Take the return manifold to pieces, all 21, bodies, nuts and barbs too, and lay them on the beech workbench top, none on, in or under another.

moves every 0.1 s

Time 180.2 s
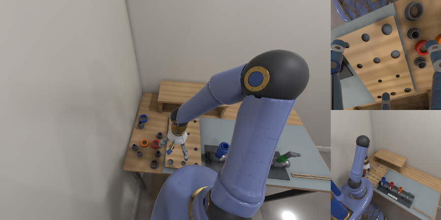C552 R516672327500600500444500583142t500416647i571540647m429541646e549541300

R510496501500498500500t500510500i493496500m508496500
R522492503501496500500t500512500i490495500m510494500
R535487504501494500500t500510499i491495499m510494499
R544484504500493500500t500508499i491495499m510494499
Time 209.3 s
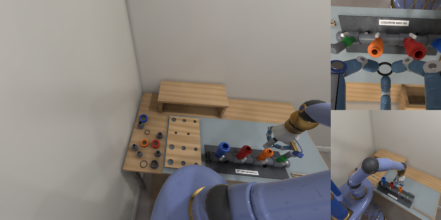C552 R621652319501600500417500555024t500479632i516509632m483510633e588542260

R448505520500492501500
R446513520500492501500e493497517
R446515520500491500500e496500519
R446515520500491501500
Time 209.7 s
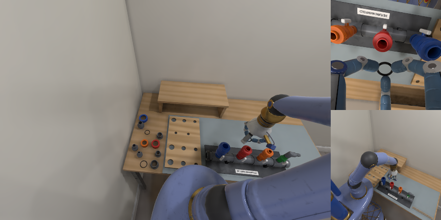C552 R597655328501600500410501544024t500478633i516509632m483510633e584540267

R447515520500492501500
R447515520501492501500
R446515520501491501500
R446515519500491501500
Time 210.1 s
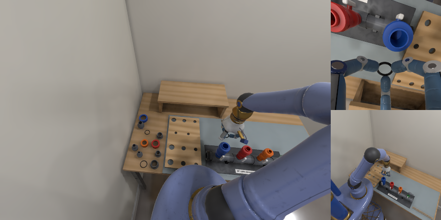C552 R575662336501600500405500532024t500478633i516509632m483510633e581542279

R446515519500492501500
R447515519500492501500
R447515519501492501500e490513537
R447515520501492500500e487515537
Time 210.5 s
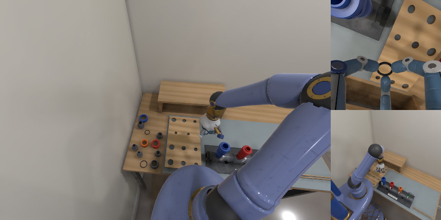C552 R555667343500600499402500522024t500478633i516509632m483509633e577546295

R447515520501492500500
R447514520500491501500
R447514519500491501500
R447515519501492501500
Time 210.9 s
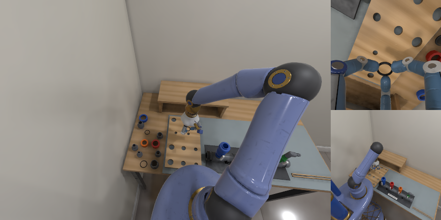C552 R530674353500600499400500508024t500478633i516509632m483509633e569554311

R447515519501492500500
R447514519501492500500
R447515519501492501500e471527529
R449518518501492501500e471530527
